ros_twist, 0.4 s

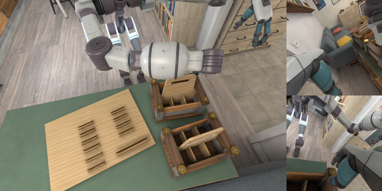R 711 233 916, -3 5 -100, -81 59 5, 40, tips 22 28 153, 33 88 154, 9 88 154. L 680 498 1046, 0 1 -100, -100 -1 0, 119, tips 21 14 152, 30 -130 154, 6 -130 154. Camera 1088 -155 1523, -49 11 -86, 34 94 -7

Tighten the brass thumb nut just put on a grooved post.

right_twist: {linear: {x: 0.009, y: 0.001, z: -0.004}, angular: {x: -0.04, y: -0.07, z: 1.13}}
right_gripper: {position: 0.036}
right_thumb: {thumb_x: -0.001, thumb_y: 0.015, thumb_z: -0.001}
right_index: {index_x: 0.000, index_y: -0.007, index_z: -0.001}
right_middle: {middle_x: 0.000, middle_y: -0.008, middle_z: -0.002}
left_twist: {linear: {x: 0.000, y: 0.000, z: 0.000}, angular: {x: 0.00, y: 0.00, z: 0.00}}
left_gripper: {position: 0.119}
left_thumb: {thumb_x: 0.000, thumb_y: 0.000, thumb_z: 0.000}
left_index: {index_x: 0.000, index_y: 0.000, index_z: 0.000}
left_middle: {middle_x: 0.000, middle_y: 0.000, middle_z: 0.000}
